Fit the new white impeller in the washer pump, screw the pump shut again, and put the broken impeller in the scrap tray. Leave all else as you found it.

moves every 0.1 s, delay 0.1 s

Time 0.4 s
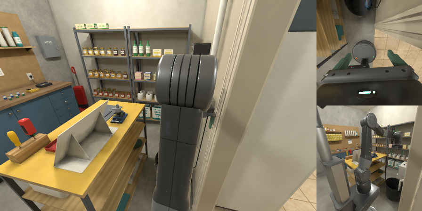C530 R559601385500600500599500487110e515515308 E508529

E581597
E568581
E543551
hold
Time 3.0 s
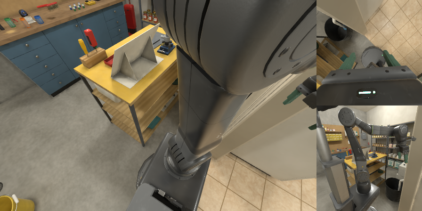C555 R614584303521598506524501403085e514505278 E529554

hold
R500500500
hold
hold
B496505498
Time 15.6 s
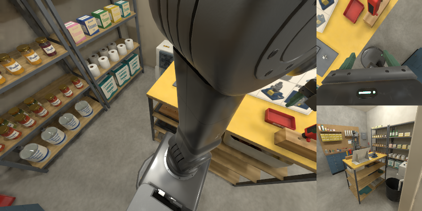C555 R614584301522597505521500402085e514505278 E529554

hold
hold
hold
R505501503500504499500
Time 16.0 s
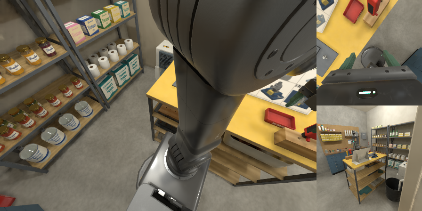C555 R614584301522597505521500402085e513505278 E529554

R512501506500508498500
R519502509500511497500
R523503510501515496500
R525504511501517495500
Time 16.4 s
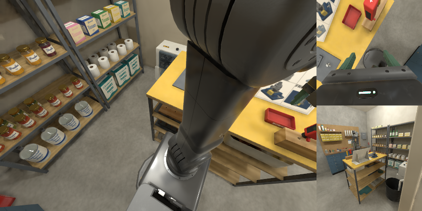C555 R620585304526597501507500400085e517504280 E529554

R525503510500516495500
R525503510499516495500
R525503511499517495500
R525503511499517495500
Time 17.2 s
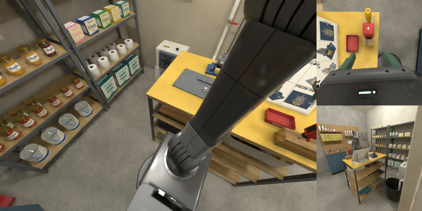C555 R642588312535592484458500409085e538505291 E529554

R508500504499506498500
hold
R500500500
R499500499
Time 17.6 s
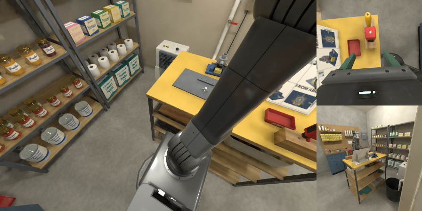C555 R645588314536591480451500413085e543506294 E529554

hold
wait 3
R498499500
hold
hold
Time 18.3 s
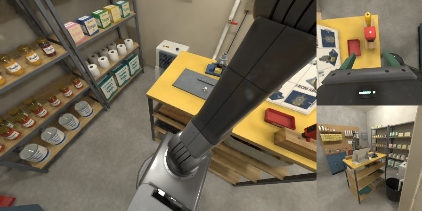C555 R645588314536591480452500413085e543506294 E529554

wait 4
R502510497499501497500
R507522495497501494500
R512533493495501492500
R514542491494501489500
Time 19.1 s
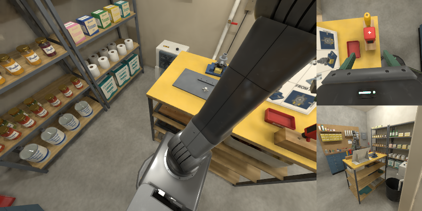C555 R646593313539589478451500413085e545506295 E529554

R515546489493501488500
R515546490493501488500
R514544491494501488500
R513540492495501490500
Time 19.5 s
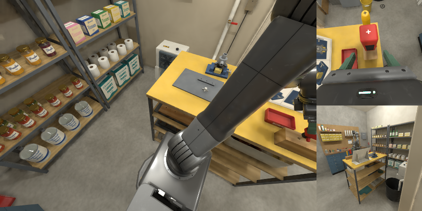C555 R653613308552579468449499414085e557509301 E529554

R512531493496500493500
R512521494
R509511499
R506504504
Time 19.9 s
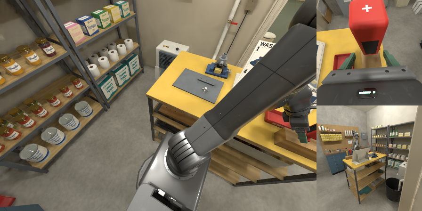C555 R659627305560571463448499415085e570515305 E529554

R504500507
R503499506
R502499504
hold
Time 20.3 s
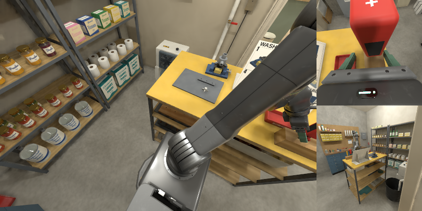C555 R662628307560571463448499415085e573517307 E529554

hold
hold
R493489498502500503500
R488478496504501507477
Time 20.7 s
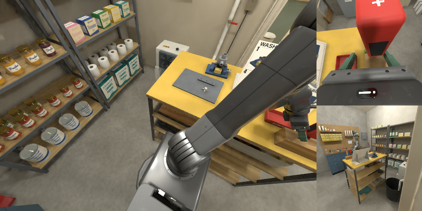C555 R662628308560571463448500414085e573517307 E529554

R486472494507501510500
R488473493508500513500
R497483493509500514500
R506495494508500514500
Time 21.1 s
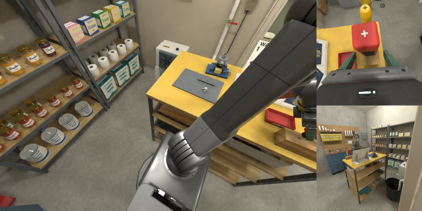C555 R657618305549582470448500415079e562511302 E529554

R508501495505500510500
R505501496503500506500
R501499498502500503500
hold
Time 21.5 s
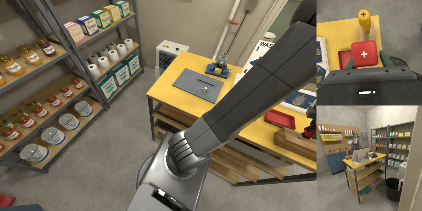C555 R660617303535591478448500415062e565512300 E529554

hold
R499500500500500500467
hold
hold
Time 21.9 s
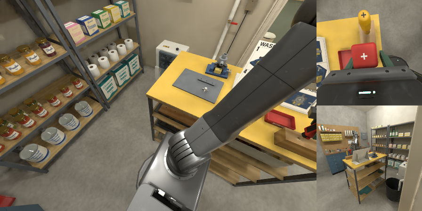C555 R660617303534592479448500414062e565512300 E529554

hold
hold
hold
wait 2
R499487500
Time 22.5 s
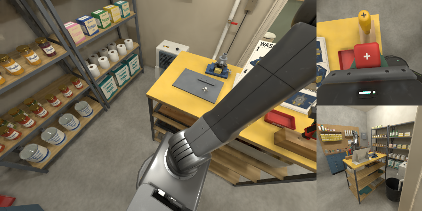C555 R660617303534592479448500415042e565512300 E529554

R499474500
R498465499
R497461500
R497460503
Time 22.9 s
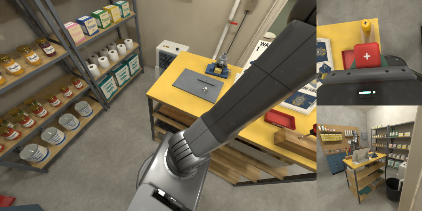C555 R660606303534592479448500415042e561510298 E529554

R496463508500498500500
R489473523499494499500
R482484539499490499500
R477492548500488500500
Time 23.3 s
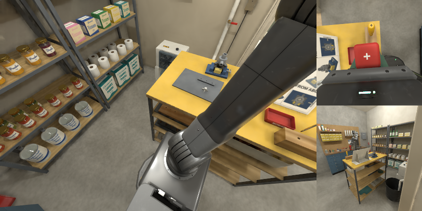C555 R657592310536591481454500411042e554508297 E529554

R477495551501487500500
R476495551501487500500
R476495551500487500500
R476496551500487500500
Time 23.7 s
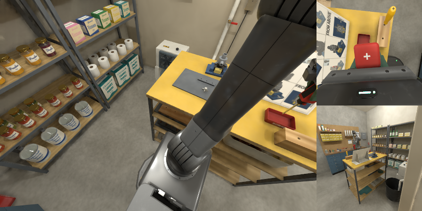C555 R647590332539591488472500404042e547507299 E529554

R476496551501487500500
R476496551501487500500
R476495551500487500500
R476495551500487500500
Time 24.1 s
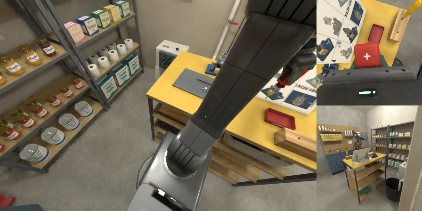C555 R637589355541591496491500400042e544507303 E529554

R476496551501487500500
R476496551501487500500
R476495551501487500500
R476495551501487500500
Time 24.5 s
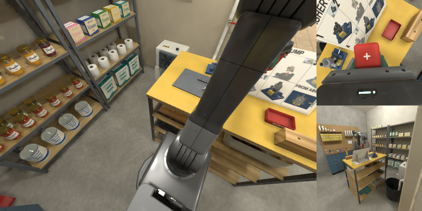C556 R626587378541591504511500401042e543508309 E529554

R476496551500487500500
R476496551500487500500
R476495551501487500500
R477495547501488500500
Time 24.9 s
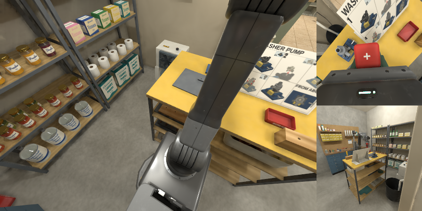C556 R616586400539591511530499405042e543511318 E529554

R479496542501489500500
R485497531501491500500
R491497519500495500500
R496498508500498500500
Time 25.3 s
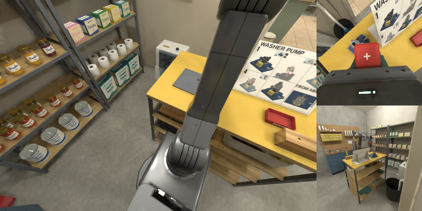C556 R608585416536591517543500410042e543514326 E529554

hold
R500498498
hold
hold
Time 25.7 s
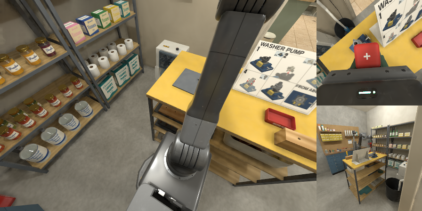C556 R608585418536592518544500410042e542515328 E529554

hold
hold
R500498498
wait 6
R506502508
R512506518
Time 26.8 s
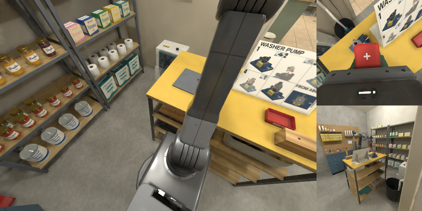C556 R608585418536591518544500410042e543515328 E529554

R516510526
R516511528
R512511520
R507510510
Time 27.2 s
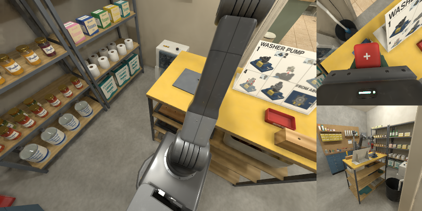C556 R615590429536592517544499410042e547522339 E529554

R502509502
R500509499
R499509499
R499508499
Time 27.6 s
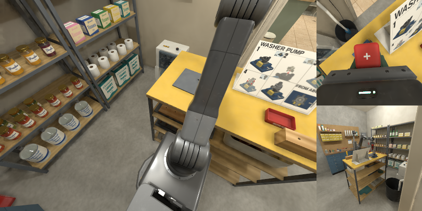C556 R616595431536591518544500410042e549524342 E529554

R499505499500500501500
R500505499
hold
hold
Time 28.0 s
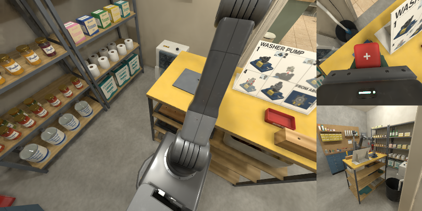C556 R616595432536591518544500410042e549524343 E529554

hold
hold
hold
R500505499
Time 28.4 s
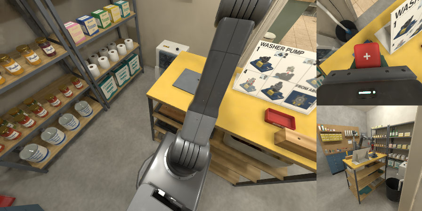C556 R616595432537591518544500410042e549524343 E529554

hold
hold
hold
hold
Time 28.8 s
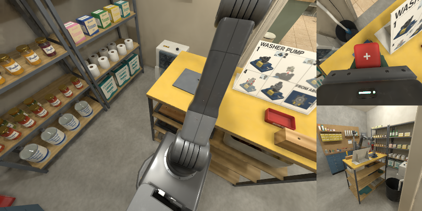C556 R616595432536591518544500410042e549524343 E529554

R500505499
hold
hold
hold
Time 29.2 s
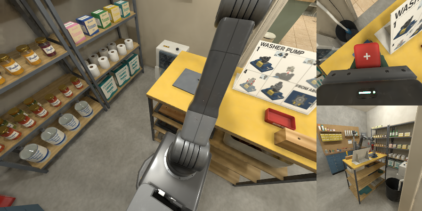C556 R616595432536591518544500410042e549524343 E529554

hold
hold
R500505500
hold
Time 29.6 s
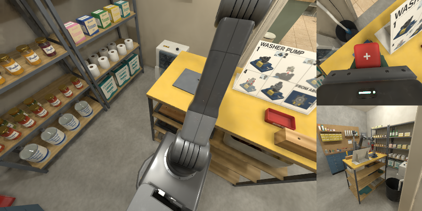C555 R616594432536591518544500410042e549524343 E529554

hold
hold
hold
R500505499
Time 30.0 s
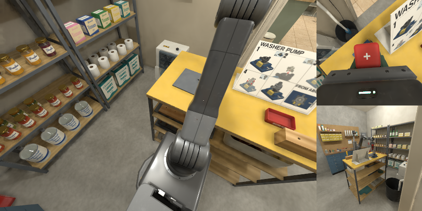C555 R616594432536591518544500410042e550524343 E529554

hold
hold
hold
hold
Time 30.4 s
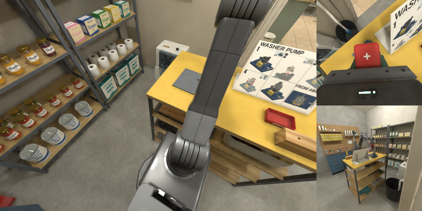C556 R616594432536591518544500410042e549524343 E529554

hold
hold
hold
R500504499
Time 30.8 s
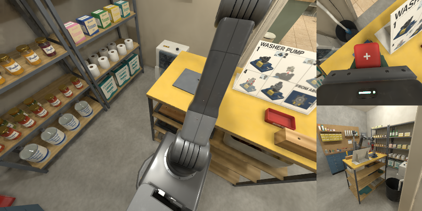C556 R616594432536591518544500410042e549524343 E529554

R500497499
R500489500
R504482501
R508482505
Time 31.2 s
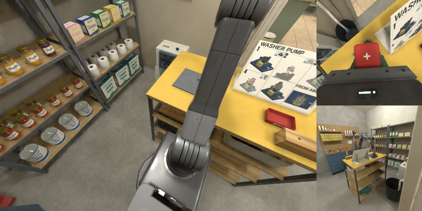C556 R617592432535592518544500410042e549524343 E529554

R513490518
R513497532
R499502535
R484503529
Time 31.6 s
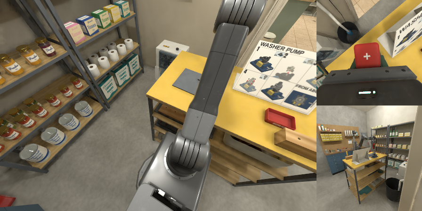C556 R621589442535592517544500410042e553531351 E529554

R481504517
R487507507
R495510501
R499510499
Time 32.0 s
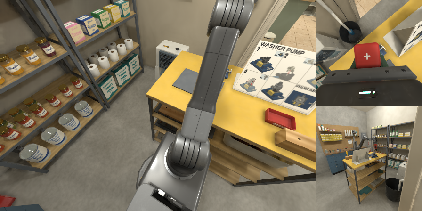C556 R615592449536592518544500410042e551536357 E529554

R500509498
R499507498
R499504498
hold
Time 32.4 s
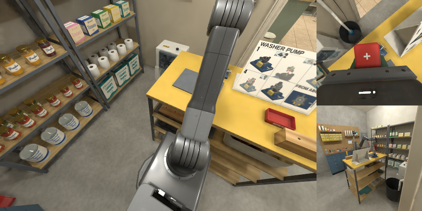C556 R615595449536591518544500410042e551536357 E529554

hold
hold
hold
hold
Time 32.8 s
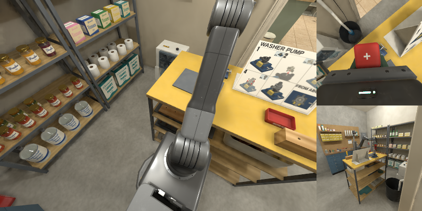C556 R615595449536591518544500410042e551536357 E529554

R500505499
hold
hold
R500505499
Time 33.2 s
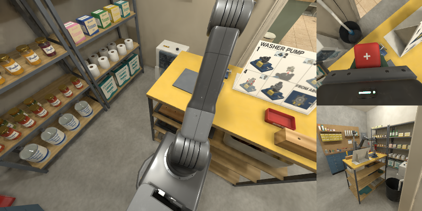C556 R615595449536591518544500410042e551536357 E529554

hold
R500505499
hold
R500505499
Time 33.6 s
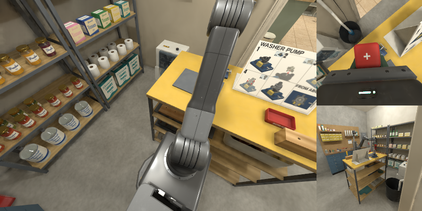C556 R615595449536591518544500410042e551536357 E529554

hold
R500505499
hold
R500505499
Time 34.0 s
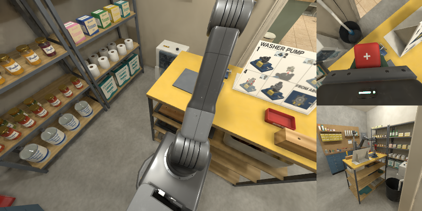C556 R615595449536591518544500410042e551536357 E529554

hold
hold
hold
R500505499
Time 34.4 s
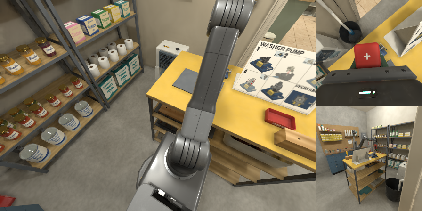C556 R615595449536591518544500410042e551536357 E529554

hold
hold
hold
hold
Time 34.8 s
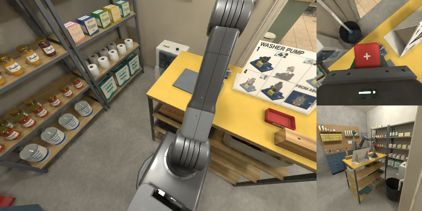C556 R615595449536591518544500410042e551536357 E529554

hold
hold
R500505499
hold
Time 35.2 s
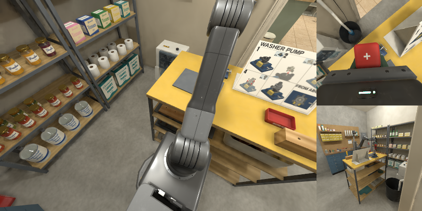C556 R615595449536591518544500410042e551536357 E529554

hold
R500504499
R500497499
R499489499
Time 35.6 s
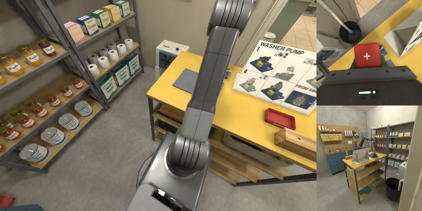C556 R615594449536592518544500410042e551536357 E529554

R495482500
R488481500
R474488498
R464496492
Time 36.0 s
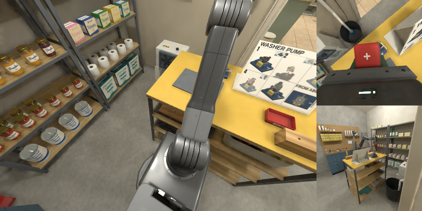C556 R611589450535592518544500410042e550536357 E529554

R470500479
R484502469
R495506473
R500509484
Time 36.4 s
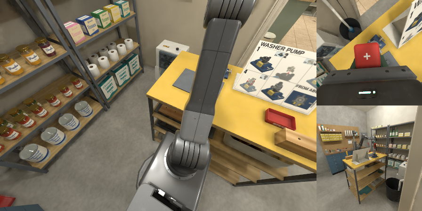C556 R601590441536592518544500410042e543526347 E529554

R501511494
R501510497
R500509498
R499507498
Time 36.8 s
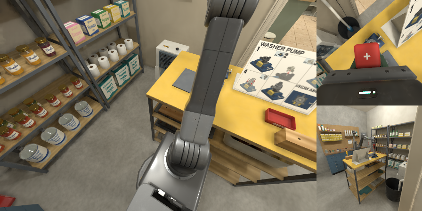C556 R601595438536592518544500410042e543524345 E529554

R499505499
hold
hold
hold
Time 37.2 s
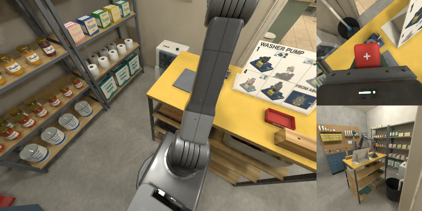C556 R601595438536591518544500410042e543524345 E529554

hold
hold
hold
hold
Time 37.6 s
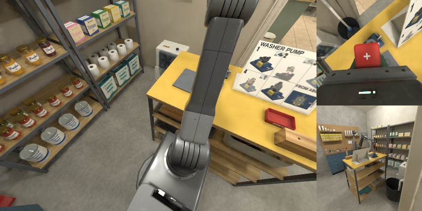C556 R601595438536591518544500410042e543524345 E529554

hold
hold
hold
hold
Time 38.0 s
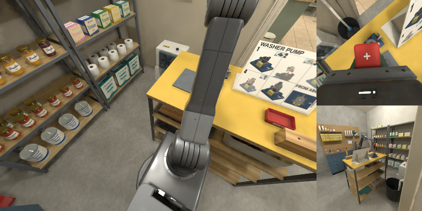C556 R601595438536591518544500410042e543524345 E529554

hold
hold
hold
hold
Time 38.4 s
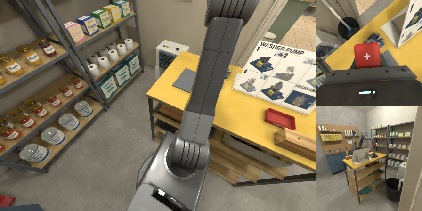C556 R601595438536591518544500410042e543524345 E529554

hold
R500505500
hold
R500505499
